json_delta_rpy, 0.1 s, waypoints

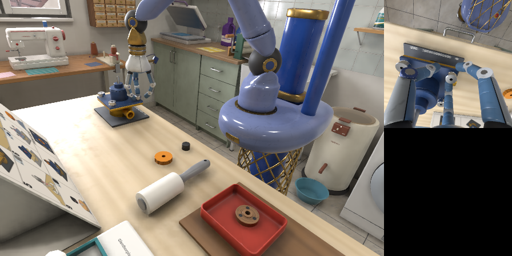R 387 -307 87, 1 0 -100, 28 96 0, 39, tips 0 -26 146, 23 13 147, -26 17 148. Base. Camera 801 447 410, -60 -64 -48, -75 65 6

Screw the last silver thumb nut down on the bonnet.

{"arm": {"position": {"x": 1.3, "y": -5.3, "z": -0.2}, "rotation": {"roll": -0.1, "pitch": 0.1, "yaw": -0.6}, "grip": 0.21, "thumb": {"thumb_x": 0.0, "thumb_y": -0.1, "thumb_z": 0.0}, "index": {"index_x": -0.2, "index_y": -0.1, "index_z": -0.8}, "middle": {"middle_x": 8.5, "middle_y": -11.0, "middle_z": -4.1}}, "base": {"forward": -0.1, "left": -0.2, "turn_left": -0.1}}
